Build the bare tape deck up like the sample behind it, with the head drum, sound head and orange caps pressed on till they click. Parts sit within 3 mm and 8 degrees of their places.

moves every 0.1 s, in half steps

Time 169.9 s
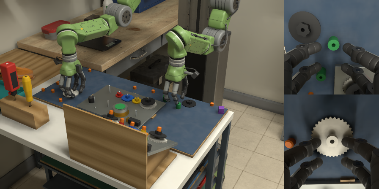C530 R428691584500600500553500585030t518477646i518523647m482523646r482477647e475627645 L533686559500600500447500415031t518524646i518477646m482476647r482524646e578647617

Le503480505
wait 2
Rt500508500i500494500
Ri500490497
Rt500507500i500490497
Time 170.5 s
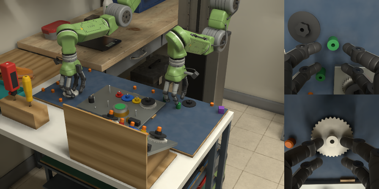C530 R428691584500600500553500585020t518483646i518519646m482523646r482477647e475627645 L533686559500600500447500415031t518524646i518477646m482476647r482524646e578647617

Ri500490496
Ri500490496
Rt500502500i500490496
Rt500504500i500490496
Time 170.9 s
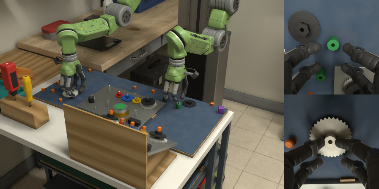C530 R428691584500600500553500585013t518484647i518513644m482523646r482477647e475627645 L533686559500600500447500415031t518524646i518477646m482476647r482524646e578647617

Rt500505499
Rt500507498
Rt500508497
Rt500509497
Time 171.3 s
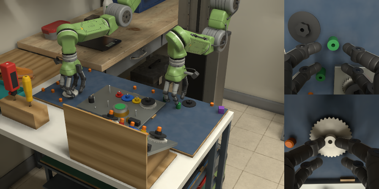C530 R428691584500600500553500585012t518484647i518513644m482523646r482477647e475627645 L533686559500600500447500415031t518524646i518477646m482476647r482524646e578647617

hold
R502498502
R502488502
R502476502
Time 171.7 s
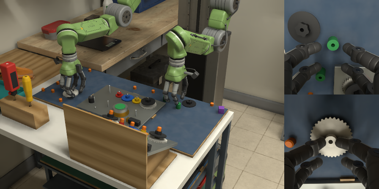C530 R428690584500600500553500585012t518485647i518513644m482523646r482477647e475627645 L533686559500600500447500415031t518524646i518477646m482476647r482524646e578647617

R502456500500502500500
R508444501
R528448501
R551462500500502498500
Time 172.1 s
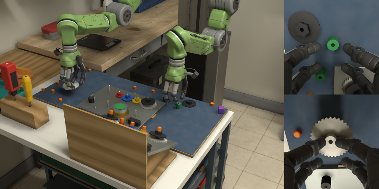C530 R430680584500600499554501584012t518485647i518513644m482523646r482477647e476627645 L533686559500600500447500415031t518524646i518477646m482476647r482524646e578647617

R567478497 L502498502
R576490494502502500500
R580498493502502500500
R578500493500502498500
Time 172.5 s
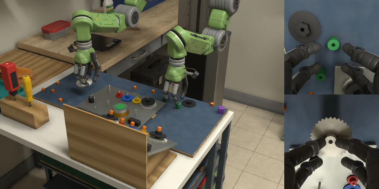C530 R446677583500600500556500583012t518485647i518513644m482523646r482477647e484630648 L533686559500600500447500415031t518524646i518477646m482476647r482524646e578647617

R576500494500502498500
R574500496
R570500495500502498500
R563500496
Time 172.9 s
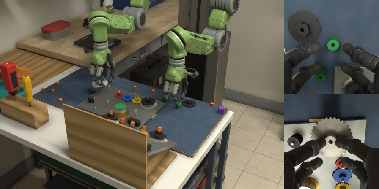C530 R462677581500600500557500582012t519485647i518513644m482523646r482477647e492633650 L533686559500600500447500415031t518524646i518477646m482476647r482524646e578647617

R549500498
R531500499
R514502500
hold
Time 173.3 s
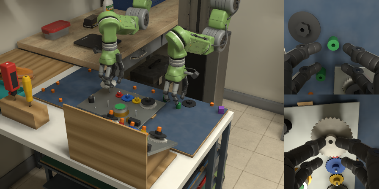C530 R469678581500600500557500582012t518485647i518513644m482523646r482477647e495634651 L533686559500600500447500415031t518524646i518477646m482476647r482524646e578647617

hold
hold
R501498504500502502500
R503498505498504502500
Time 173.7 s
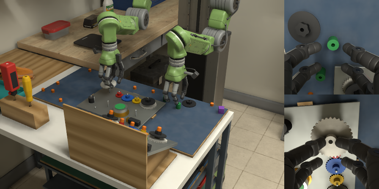C530 R469678581500600500557500582012t519485647i518513644m482523646r482477647e495634651 L533686559500600500447500415031t518524646i518477646m482476647r482524646e578647617

R505500505495506503500
R503500505495506503500
R503502505495506503500
R503502505495506503500
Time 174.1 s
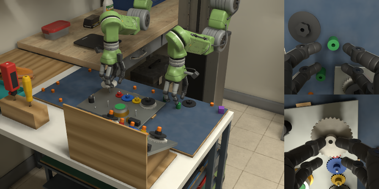C530 R470678581498600497561504579012t518485647i518513644m482523646r482477647e496636653 L533686559500600500447500415031t518524646i518477646m482476647r482524646e578647617

R503502505495504503500
R501500504495504503500
hold
hold
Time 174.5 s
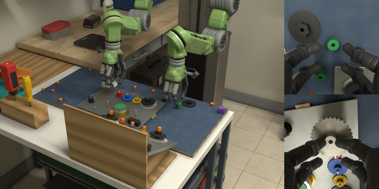C530 R470679581496600494563507577012t518485647i518513644m482523646r482477647e497637655 L533686559500600500447500415031t518524646i518477646m482476647r482524646e578647617

R502498502
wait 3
R500500502
R499502504
R501502504
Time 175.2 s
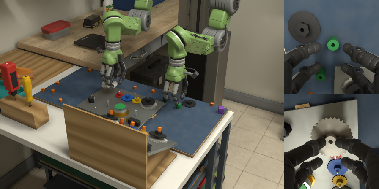C530 R470679582496600494563507577012t518485647i518513644m482523646r482477647e497637655 L533686559500600500447500415031t518524646i518477646m482476647r482524646e578647617

R502502502
R502504502
R501506504
R501508504
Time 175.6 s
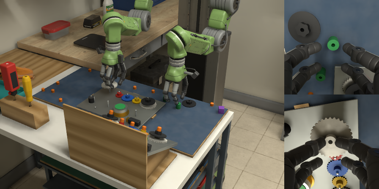C530 R470680582496600494563508577012t518485647i518513644m482523646r482477647e497638656 L533686559500600500447500415031t518524646i518477646m482476647r482524646e578647617

R502498502t500500499
Rt500501499
Rt500502498
Rt500506497
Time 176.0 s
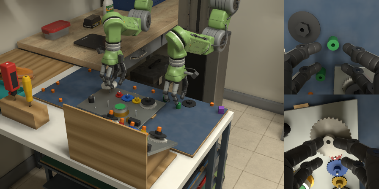C530 R470680582496600494563507577013t518482647i518510643m482523646r482477647e497638656 L533686559500600500447500415031t518524646i518477646m482476647r482524646e578647617

Rt500510496
Rt500513495
hold
R501500504
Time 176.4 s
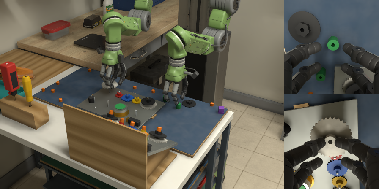C530 R470680582496600494563507577012t518485646i518513644m482523646r482477647e497638656 L533686559500600500447500415031t518524646i518477646m482476647r482524646e578647617

hold
R502502502
R502504502t500501501
R501506504t500501502
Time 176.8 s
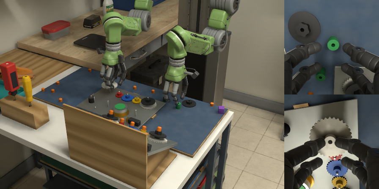C530 R470680582496600494563507577013t519483647i518512643m482523646r482477647e497638656 L533686559500600500447500415031t518524646i518477646m482476647r482524646e578647617

R501508504
R502506502t500506500
R502506502t500510497i500493497
R502508502t500514494i500492496
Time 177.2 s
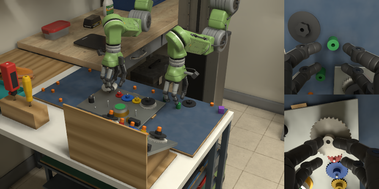C530 R470682582496600494563507577012t519482649i518510643m482523646r482477647e498638656 L533686559500600500447500415031t518524646i518477646m482476647r482524646e578647617

R500508502
R502508502t500503497
R502508502t500504497
R502508502t500505496
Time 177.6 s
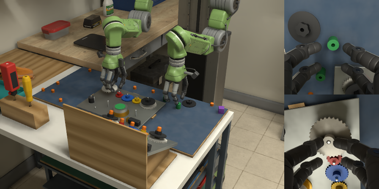C530 R470684582496600494563507577012t519482647i518510643m482523646r482477647e498639657 L533686559500600500447500415031t518524646i518477646m482476647r482524646e578647617

R500506502t500509496
R500508502t500512495
R500508502t500514496
R502506502
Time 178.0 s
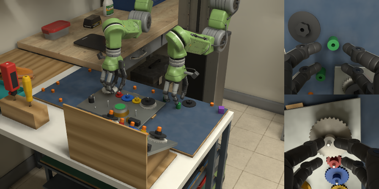C530 R470686582496600494563507577012t519484646i518511643m482523646r482477647e498639657 L533686559500600500447500415031t518524646i518477646m482476647r482524646e578647617

R502506502
R502508502
R501508504t500502500
R501506504
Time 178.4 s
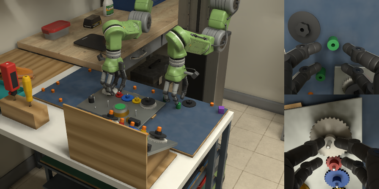C530 R470688582496600494563507577012t519483647i518511643m482523646r482477647e498640657 L533686559500600500447500415031t518524646i518477646m482476647r482524646e578647617

R502504502t500504500
R502502502t500508498
R500502502t500511496
Rt499513494
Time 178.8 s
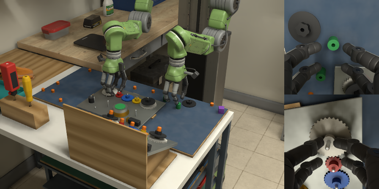C530 R470689582496600494563507577012t518483648i518511643m482523646r482477647e498640657 L533686559500600500447500415031t518524646i518477646m482476647r482524646e578647617

hold
R502500502
Rt501502500
Rt501502500i500491497
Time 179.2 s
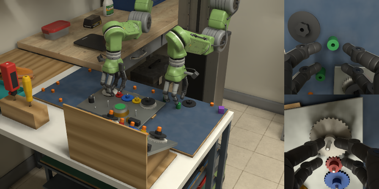C530 R470689582496600494563507577012t518483647i518511643m482523646r482477647e498640657 L533686559500600500447500415031t518524646i518477646m482476647r482524646e578647617

Rt500501500i500496499
Rt499501499i500501500
Rt499501499i500502500m500501500r500499500
Rt500500499i500503500m500503500r500497500
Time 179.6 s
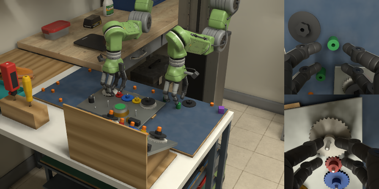C530 R470689582496600494563507577015t517482647i518513643m482524646r482476647e498640657 L533686559500600500447500415031t518524646i518477646m482476647r482524646e578647617

R502492502t500499499i500503500m500504500r500496500
R502482502t500498500i500503500m500503500
R500466500t500498500i500502500m500501500r500499500
R494452501t500496500i500503501m500498500r500502500
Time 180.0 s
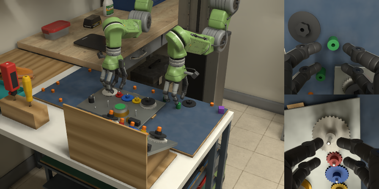C530 R470683582496600494563508577020t518480647i518516643m482527647r482473647e498639657 L533686559500600500447500415031t518524646i518477646m482476647r482524646e578647617

R470456497502498500500i500505502m500496500r500504500
R442470494504496499500t501498500i500506503
R426484492502496498500
R420494491502496498500i500503501
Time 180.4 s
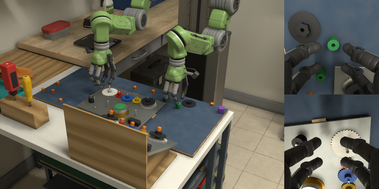C530 R457678580497600496561505579028t518477647i518521646m482523646r482477647e492635651 L533686559500600500447500415031t518524646i518477646m482476647r482524646e578647617

R420498493502494498500 L500500502
R422498493502494498500 L500504502
R422498493502496500500 L498506502
R422496491502496500500 L497508504
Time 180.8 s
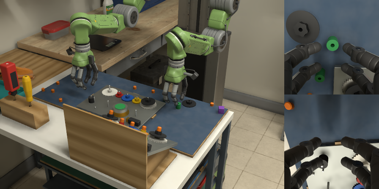C530 R440678578499600498558502581029t519477647i518522646m482523646r482477647e482628644 L532687559500600500447500415031t518524646i518477646m482476647r482524646e578647617

R424498492500496500500i500501500 L498510502
R424500494500496500500 L498512502
R426512494502494500500 L500512502
R430524493502494500500 L502512502
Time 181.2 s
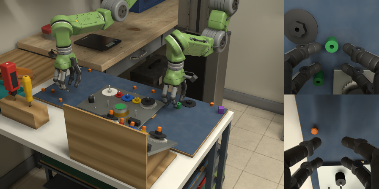C530 R425680576500600500555500584030t519477647i518523646m482523646r482477647e471619638 L532689559500600500447500415031t518524646i518477646m482476647r482524646e578648617

R440530494 L502510502
R452530494 L502506502498498502500
R464524496498500502500 L502504502
R478514498 L502502502500500500500
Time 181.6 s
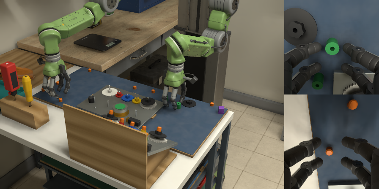C530 R413687574501600501554499584030t519477647i518523646m482523646r482477647e461606632 L532692559499600499448499415031t518524646i518477646m482476647r482524646e579648618

R491506503
hold
hold
hold
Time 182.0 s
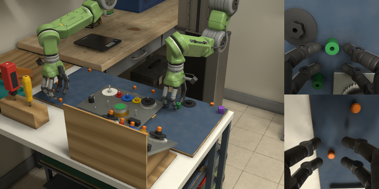C530 R412687574500600500554500584030t519477647i518523646m482523646r482477647e459603631 L532691559499600499447499415031t518524646i518477646m482476647r482524646e579648618

hold
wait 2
R505496505
hold
R505496505
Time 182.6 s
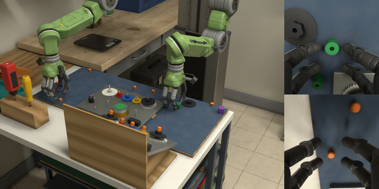C530 R412687574500600500554500584030t519477647i518523646m482523646r482477647e460605631 L532691559499600499447499415031t518524646i518477646m482476647r482524646e579648618

hold
hold
Lt500496500i500504500m500504500r500496500
Lm500505500
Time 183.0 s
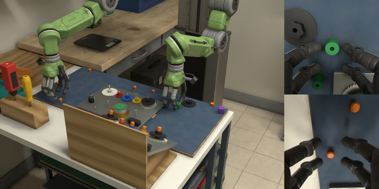C530 R412687575500600500554500584030t519477647i518523646m482523646r482477647e460605632 L532691559499600499447499415028t518522646i518478646m482477647r482523646e579648618

Lt500495500i500505500m500505500r500496500
Lt500496500i500505500m500505500r500496500
Lt500496500i500504500m500505500r500496500
Lt500496500i500505500m500505500r500496500
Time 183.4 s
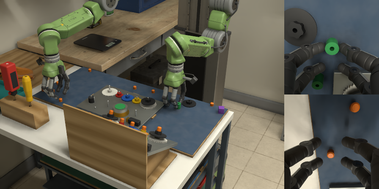C530 R412687575500600500554500584030t519477647i518523646m482523646r482477647e460605632 L532691559499600499447499415018t518517646i518483646m482483647r482518646e579648618

Lt500496500i500505500m500505500r500496500
Lt500501500i500499500m500505500r500496500
Lt500501500i500499500m500505500r500496500
Lm500505500r500496501
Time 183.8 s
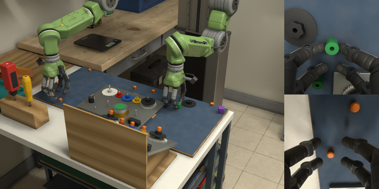C530 R412687575500600500554500584030t519477647i518523646m482523646r482477647e460605632 L532691559499600499447499415018t518517647i518483647m482489647r482513646e579648618

Lm500505500r500496500
Lm500505500r500495500
Lm500505500r500494500
Lr500495500
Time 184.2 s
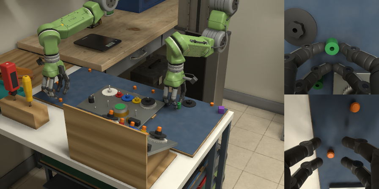C530 R412687575500600500554500584030t519477647i518523646m482523646r482477647e460605632 L532691559499600499447499415018t518517647i518483647m482494647r482508647e579648618

Lt500498499i500502499m500502499r500498499
Lt500492497i500512496m500511495r500490495
Lt500486495i500520492m500519490r500482490
Lt500484493i500524489m500523486r500478487
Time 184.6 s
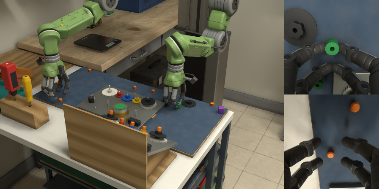C530 R412687575500600500554500584030t519477647i518523646m482523646r482477647e460605632 L532691559499600499447499415013t518515646i518486646m482496646r482507646e579648618

L502496502i500522490m500522487r500478488
L502490500
L502480500
L502464500
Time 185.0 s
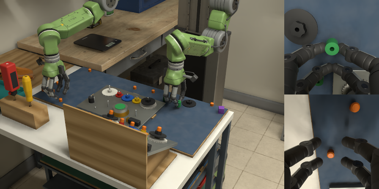C530 R412687575500600500554500584030t519477647i518523646m482523646r482477647e460605632 L532688559499600499447499415013t518514646i518486646m482496646r482507646e579648618

L500452502
L489444502
Re498498498 L473448504e479464480
L447468501
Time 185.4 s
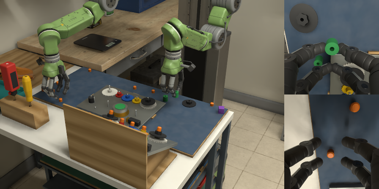C530 R412687575500600500554500584030t519477647i518523646m482523646r482477647e460605632 L528677559499600499448499415013t518514646i518486646m482496646r482507646e576643615

L429486502e458476471
L419494501
Re498494498 L419496501e452478472
L420498503
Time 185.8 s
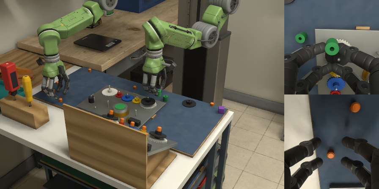C530 R412687574500600500554500584030t519477647i518523646m482523646r482477647e460604631 L510677559500600499447500415013t518514646i518486646m482496646r482507646e566638609

L420496503
L418496503
L419498501
L421498499
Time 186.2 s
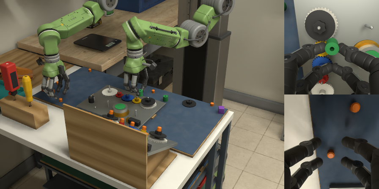C530 R412687575500600500554500584030t519477647i518523646m482523646r482477647e460605631 L492677559500600499447500415013t518514646i518486646m482496646r482507646e554634603

L423496499
L420496503
L420498503
L425498500
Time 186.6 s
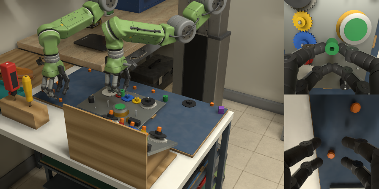C530 R412687574500600500554500584030t519477647i518523646m482523646r482477647e460605631 L476676559501600499447500415013t518514646i518486646m482496646r482507646e540628599

L431500499
L444508497
L458516497
L474516500
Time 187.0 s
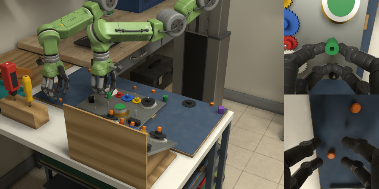C530 R412687574500600500554500584030t519477647i518523646m482523646r482477647e460605632 L462679558501600499447500415013t518514646i518486646m482496646r482507646e530620596

L488510500
hold
L502498500
hold
hold
